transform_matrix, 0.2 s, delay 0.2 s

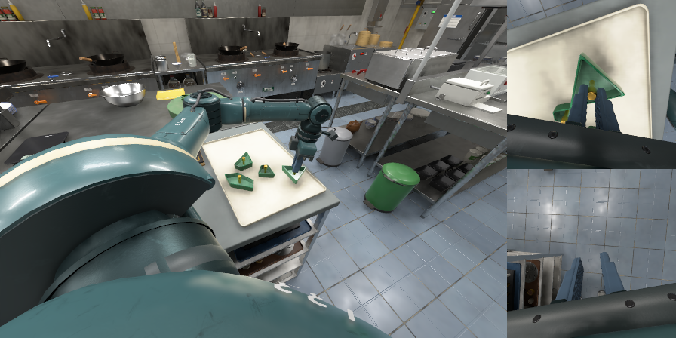R 477 -212 1018, 41 0 -91, 0 -100 0, 25. L 496 329 893, -9 8 -99, -69 -72 1, 12. Base. Head 50 42. Camera 83 64 1305, 48 57 -67, 77 -64 0
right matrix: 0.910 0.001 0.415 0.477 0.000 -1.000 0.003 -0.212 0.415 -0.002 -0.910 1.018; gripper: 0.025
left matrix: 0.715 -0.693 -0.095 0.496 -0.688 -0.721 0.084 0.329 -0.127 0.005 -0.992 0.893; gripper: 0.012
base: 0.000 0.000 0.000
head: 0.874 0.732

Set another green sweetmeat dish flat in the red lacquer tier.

right matrix: 0.910 0.001 0.415 0.476 0.000 -1.000 0.003 -0.212 0.415 -0.002 -0.910 1.018
left matrix: 0.709 -0.699 -0.091 0.454 -0.694 -0.715 0.086 0.380 -0.125 0.003 -0.992 0.962; gripper: 0.000
